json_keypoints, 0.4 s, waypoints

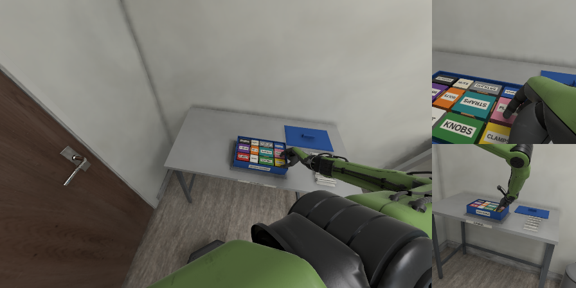R 355 -516 88, 32 43 -84, 81 -58 1, 33, tips 15 14 124, 15 80 125, 6 45 66, -10 42 59. Base. Head -25 52. Camera 119 -33 763, 56 -26 -79, -42 -91 0
{"arm": {"points": [317.3, -567.8, 189.2, 334.0, -500.2, 88.0, 377.0, -531.0, 88.3], "thumb": [14.9, 14.4, 124.3], "index": [14.8, 80.0, 125.5], "middle": [6.3, 44.6, 66.4], "ring": [-9.7, 41.7, 58.5]}, "base": [0.0, 0.0, 0.000], "head": [-0.438, 0.909]}

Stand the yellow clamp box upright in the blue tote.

{"arm": {"points": [316.1, -566.1, 209.6, 329.6, -496.1, 108.3, 379.2, -531.7, 108.7], "thumb": [14.4, 8.0, 124.6], "index": [14.8, 80.2, 125.5], "middle": [6.3, 44.6, 68.4], "ring": [-9.7, 41.7, 60.5]}, "base": [-0.1, 0.0, -0.001]}
